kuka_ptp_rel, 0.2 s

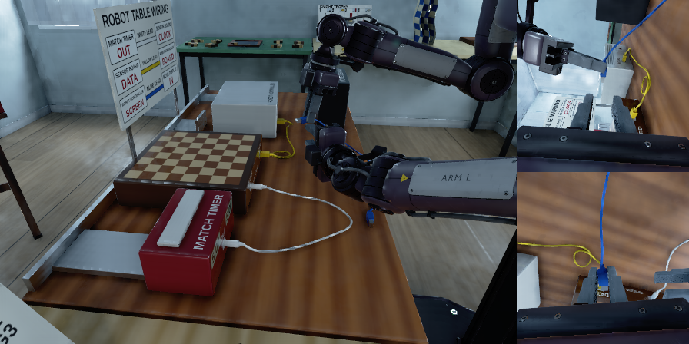R joints -7 -2 -3 115 14 -98 145, 445 -205 913, 19 8 -98, -40 92 0, 14. L joints 24 30 -77 84 8 24 -55, 439 -100 906, 38 -92 -2, -3 1 -100, 28. Torso joints 822. Base. Camera 459 613 1216, 12 -86 -50, -99 -14 -1

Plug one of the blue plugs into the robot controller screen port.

R: PTP_REL {A1 1.82, A2 -0.59, A3 3.56, A4 -1.96, A5 0.71, A6 0.00, A7 -1.58}
R: GRIP(0.0)
L: PTP_REL {A1 -1.79, A2 2.96, A3 0.95, A4 4.96, A5 -0.08, A6 -5.90, A7 2.11}
